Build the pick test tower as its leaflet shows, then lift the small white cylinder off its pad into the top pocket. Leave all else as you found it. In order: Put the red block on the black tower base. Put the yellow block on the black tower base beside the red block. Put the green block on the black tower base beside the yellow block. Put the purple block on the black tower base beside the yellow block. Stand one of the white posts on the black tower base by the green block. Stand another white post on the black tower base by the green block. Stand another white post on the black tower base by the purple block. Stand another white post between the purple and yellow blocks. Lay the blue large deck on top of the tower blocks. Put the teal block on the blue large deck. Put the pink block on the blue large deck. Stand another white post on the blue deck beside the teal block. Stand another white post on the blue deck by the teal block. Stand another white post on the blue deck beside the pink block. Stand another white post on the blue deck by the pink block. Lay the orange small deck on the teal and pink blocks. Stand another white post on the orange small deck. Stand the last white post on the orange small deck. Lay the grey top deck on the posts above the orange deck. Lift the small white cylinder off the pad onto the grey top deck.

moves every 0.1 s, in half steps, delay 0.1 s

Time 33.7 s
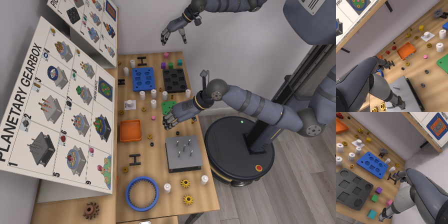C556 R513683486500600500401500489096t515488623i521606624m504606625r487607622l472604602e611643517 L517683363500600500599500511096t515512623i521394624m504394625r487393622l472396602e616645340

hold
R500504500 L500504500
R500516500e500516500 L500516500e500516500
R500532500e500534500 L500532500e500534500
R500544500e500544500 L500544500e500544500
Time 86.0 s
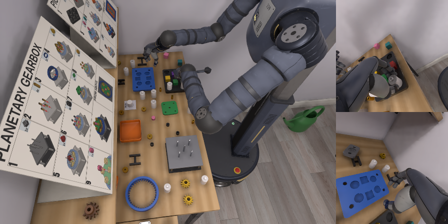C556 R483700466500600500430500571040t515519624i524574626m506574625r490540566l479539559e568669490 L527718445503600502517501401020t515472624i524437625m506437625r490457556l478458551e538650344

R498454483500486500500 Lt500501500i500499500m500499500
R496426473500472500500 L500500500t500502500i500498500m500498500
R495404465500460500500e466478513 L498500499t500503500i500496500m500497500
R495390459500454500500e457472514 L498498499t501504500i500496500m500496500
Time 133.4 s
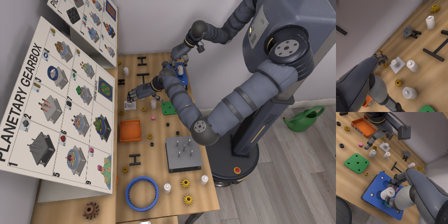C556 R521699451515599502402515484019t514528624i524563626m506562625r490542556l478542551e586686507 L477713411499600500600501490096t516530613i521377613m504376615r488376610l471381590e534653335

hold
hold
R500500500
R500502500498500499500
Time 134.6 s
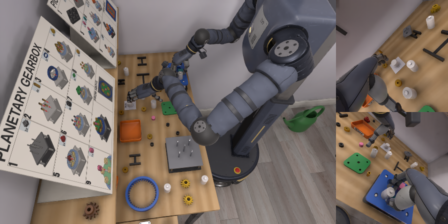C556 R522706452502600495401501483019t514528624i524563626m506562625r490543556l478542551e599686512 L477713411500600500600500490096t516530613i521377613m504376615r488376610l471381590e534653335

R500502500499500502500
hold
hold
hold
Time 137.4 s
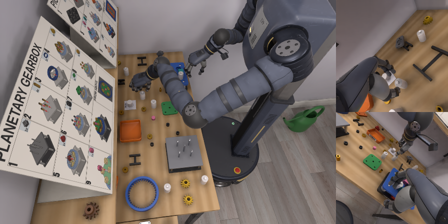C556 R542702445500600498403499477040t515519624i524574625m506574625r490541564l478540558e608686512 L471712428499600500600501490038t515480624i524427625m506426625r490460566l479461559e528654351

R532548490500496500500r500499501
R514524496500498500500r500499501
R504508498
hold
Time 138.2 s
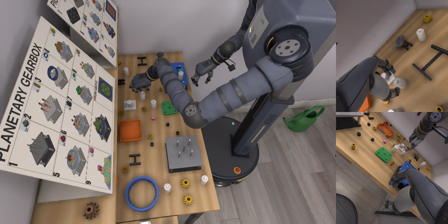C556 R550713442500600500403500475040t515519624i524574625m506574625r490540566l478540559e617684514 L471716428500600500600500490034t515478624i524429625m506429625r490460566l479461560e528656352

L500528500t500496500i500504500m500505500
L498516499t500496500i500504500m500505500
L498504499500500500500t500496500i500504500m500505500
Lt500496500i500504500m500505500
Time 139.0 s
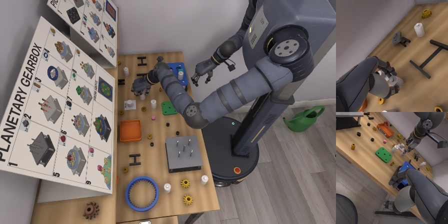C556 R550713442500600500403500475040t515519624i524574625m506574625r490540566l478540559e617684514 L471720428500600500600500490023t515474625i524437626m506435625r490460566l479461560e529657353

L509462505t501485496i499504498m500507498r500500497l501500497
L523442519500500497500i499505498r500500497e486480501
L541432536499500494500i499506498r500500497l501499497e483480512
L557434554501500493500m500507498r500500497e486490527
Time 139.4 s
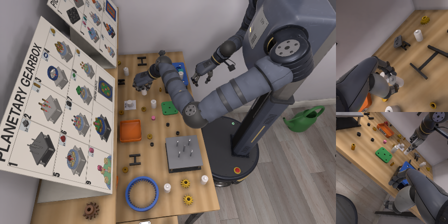C556 R550713442500600500403500475040t515519624i524574625m506574625r490540566l478540559e617684514 L476709432501600500600499490020t515471624i524436625m506436625r490460563l479461557e527654353

L569444564501500493500t501486496i499507498m500508497r500500497l500500498e487496541
L577448571501500493500t501484496i499508498m499509497r500500497l500500498e489500551
L581450572501500493500t501483495m499509496l500500498e490500559
L581454572499500492500r500499497l500499498e492500566
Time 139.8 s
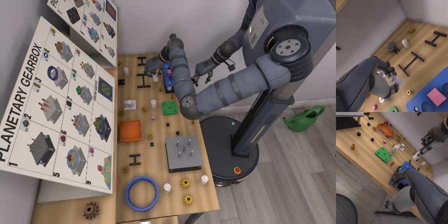C556 R550713442500600500403500475040t515519624i524574625m506574625r490540566l478540559e617684514 L492697446506600501599494490020t515471624i524436625m506436625r490460560l479460554e525654363

L581464572500500490500l500499498e497502570
L583480573500500490500
L584498571501500493500r500499499l500499499
L576520562501500493500
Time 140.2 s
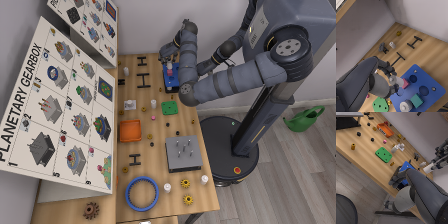C556 R550713442500600500403500475040t515519624i524574625m506574625r490540566l478540559e617684514 L508692460512599502599488490019t515471624i524436625m506437625r490459557l478459552e525655375

L562540551501500493500e518514548
L534546531r499499499l500499499e503498525
L511540512e498496506
L499522502
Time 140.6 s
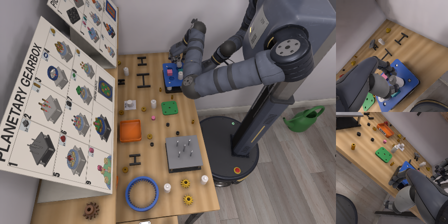C556 R550713442500600500403500475040t515519624i524574625m506574625r490540566l478540559e617684514 L519701469515599502598485491019t515471624i524436625m506437625r490458556l478458551e528657385

hold
hold
hold
L501508498
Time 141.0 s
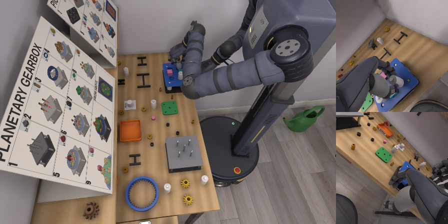C556 R550713442500600500403500475040t515519624i524574625m506574625r490540566l478540559e617684514 L519702469515599502598485491019t515471624i524436625m506437625r490458556l478458551e528657385

L501516498499502502500
L498514499498502506500
L497506500497500510500
L504506501498498519500
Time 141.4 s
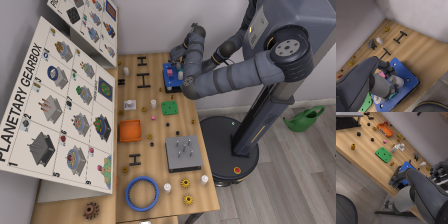C556 R550713442500600500403500475040t515519624i524574625m506574625r490540566l478540559e617684514 L519705469511599501599489490019t515471624i524436625m506437625r490458556l478458551e529658385

L514508501497500526500
R500500500 L513506500498500519500
L506502499499500507500
hold
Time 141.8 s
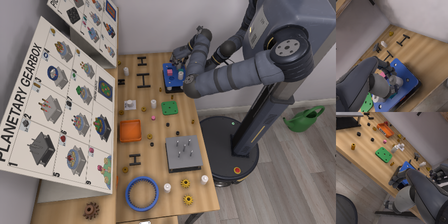C556 R550713442500600500403500475040t515519624i524574625m506574625r490540566l478540559e617684514 L520706469499600499600501490019t515471624i524436625m506437625r490458556l478458551e530659387

hold
L500500500t500492498i499504499m500504499
Lt500499500i500500501m500500501
L500498503t500501500i500498500m500499500
Lt500503500i500497500m500497500
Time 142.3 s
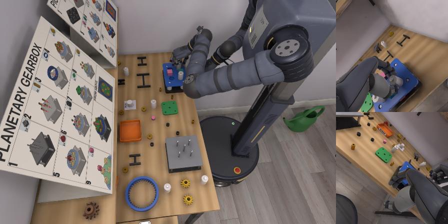C556 R550713442500600500403500475040t515519624i524574625m506574625r490540566l478540559e617684514 L520705469499600499600501490022t515472624i524435626m506436626r490458556l478458551e530659387

L500500500t500503499i500496499m500496499
Lt500507500i500493500m500491500r500501502l500501501
Lt500507500i500493500r501503503l501503503
Lr500501506l501503504
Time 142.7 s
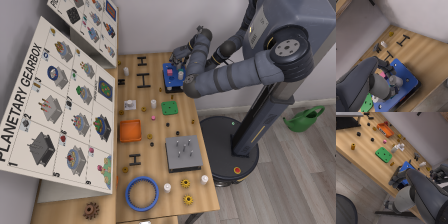C556 R550713442500600500403500475040t515519624i524574625m506574625r490540566l478540559e617684514 L520705469499600499600501490033t515477624i524429625m506429625r490459557l478458551e530659387

Lt500502500r500500504l501501505
Lr500501503l500500504
Lr500500502l500500502
Lr500500502l500500502
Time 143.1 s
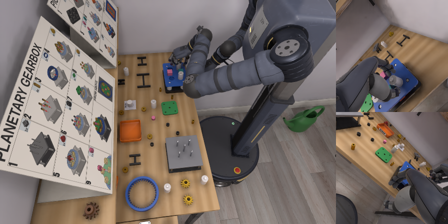C556 R550713442500600500403500475040t515519624i524574625m506574625r490540566l478540559e617684514 L520705469499600499600501490040t515481624i524426625m506426625r490461563l478461557e530659387

Lr500500502
L500498500r500500502l500500502
L500484500r500500502
L501464498l501500501
L492450481500504500500e478476482
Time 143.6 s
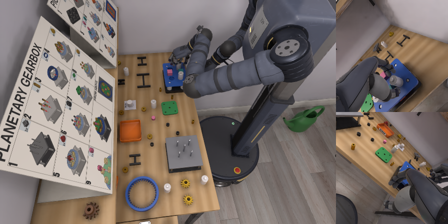C556 R550713442500600500403500475040t515519624i524574625m506574625r490540566l478540559e617684514 L520704469499600499600501490040t515481624i524426625m506426625r490460565l478461559e530658387

L474442450500514500500
L452456419500520500500
L439484401501526498500
L434512394501528498500e491470356
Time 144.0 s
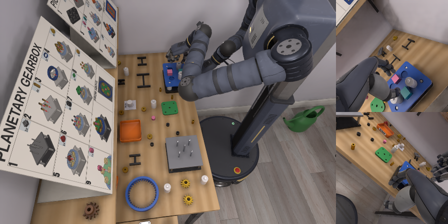C556 R550713442500600499403500475040t515519624i524574625m506574625r490540566l478540559e617684514 L513693457499600500598501479040t515481624i524426625m506426625r490460566l479461559e523651368

L436532396500528500500e506470360
L440542399500528500500e520472372
L440546399500528497500
L441546402501528498500
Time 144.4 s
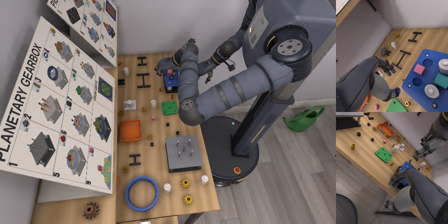C556 R550713442500600500403500475040t515519624i524574625m506574625r490540566l478540559e617684514 L499700435499600500591501459040t515481624i524426625m506426625r490460566l479461559e526645341

L444548408501526498500
L457546423500522500500
L471538447500514500500
L487528471500506500500
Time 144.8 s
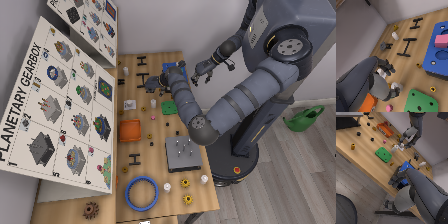C556 R550713442500600500403500475040t515519624i524574625m506574625r490540566l478540559e617684514 L489710417500600500582500443040t515481624i524426625m506426625r490460566l479461559e532641327

L496514489500502500500
hold
hold
L497518500t500496500i500504500m500505500e497502503
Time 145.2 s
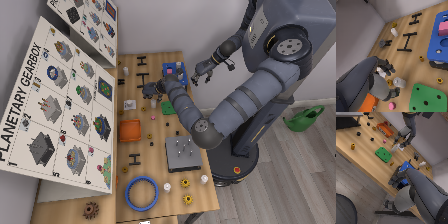C556 R550713442500600500403500475040t515519624i524574625m506574625r490540566l478540559e617684514 L487713414500600500581500442040t515481624i524426625m506426625r490460566l479461559e532642326

L496536499t500495500i500505500
L496536499i500505500m500505500
L498526499t500496500i500505500m500505500
L500512500t500496500i500505500m500505500
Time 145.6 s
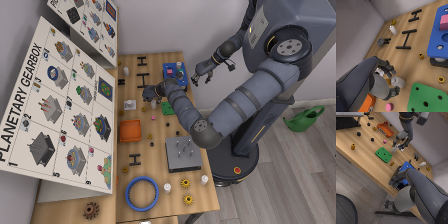C556 R550713442500600500403500475040t515519624i524574625m506574625r490540566l478540559e617684514 L487719414500600500581500442030t515476624i524431625m506431625r490460566l479461559e533644328

Li500505500m500505500
Lt500496500i500505500m500505500
Lt500501500i499506500m500506500
Lt500498499i499502499m500502499
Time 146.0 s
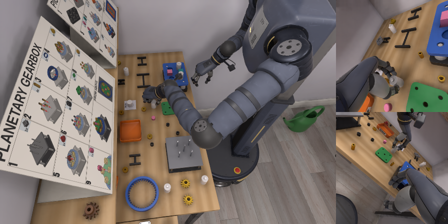C556 R550713442500600500403500475040t515519624i524574625m506574625r490540566l478540559e617684514 L487720414500600500581500442022t515474625i524436626m506436626r490460566l479461559e533644328

L499496502t501490498i499504499m500503498r500499499l500500499
L501480506t501481495i499505498m500504497r500500497l500500497
L503456515t501481495i499507498m500506497
L514436537500500497500i499509497m500508497r500500497
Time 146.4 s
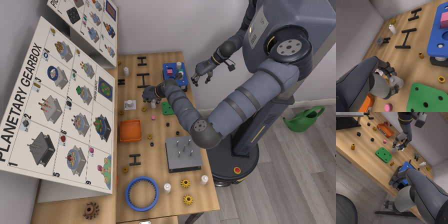C556 R550713442500600500403500475040t515519624i524574625m506574625r490540566l478540559e617684514 L487718415500600500581500442020t515472624i524437626m506437625r490460565l479461558e532644328

L523424563499500494500i499510497m500509497r500500497l501499498e466476535
L531428588496500492500l501499498e456482560
L536440602496500492500r500500497l501499498e453488580
L538452606496500492500i498509497l500500498
